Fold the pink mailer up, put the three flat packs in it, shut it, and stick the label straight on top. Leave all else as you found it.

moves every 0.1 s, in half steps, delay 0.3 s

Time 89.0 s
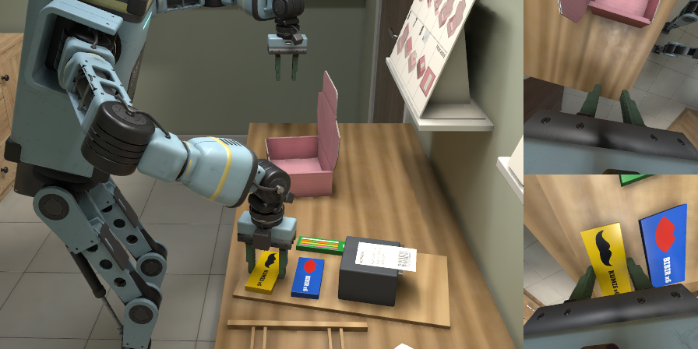C527 R500690506499600500596501472055e440598475 L515644684497600500400497492036e459587736

R500500500500500500505
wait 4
R500498500
hold
hold
hold
R502476500
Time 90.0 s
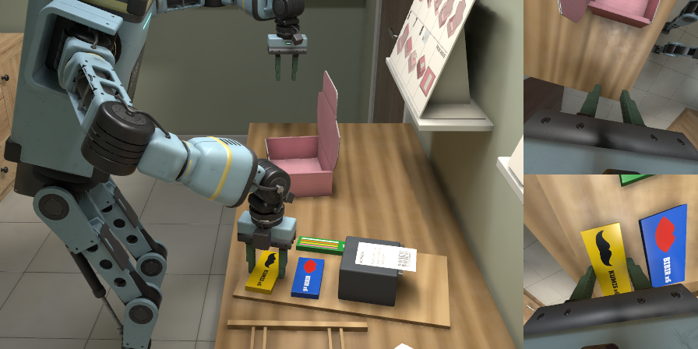C527 R500690506499600500596501472054e440598475 L515644684497600500400497492036e459587736

R501450504
R498440520500498500500
R496446540500494500500
R496456569500490500500
R494466593500486500500
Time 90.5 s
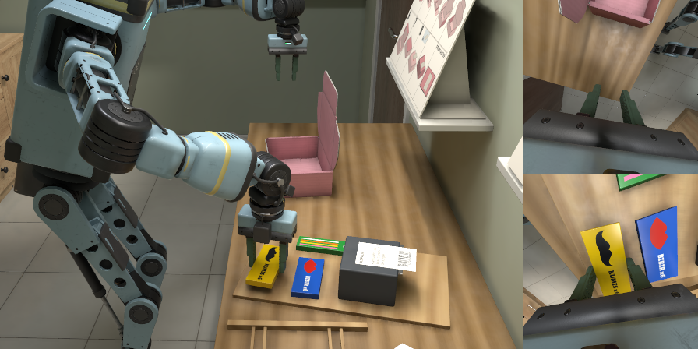C527 R500683507499600500596501472054e438596473 L515644684497600500400497492036e459587736

R494472603500486502500e548502523
R494472603500486502500
R496474604500486500500
R498478604500486500500
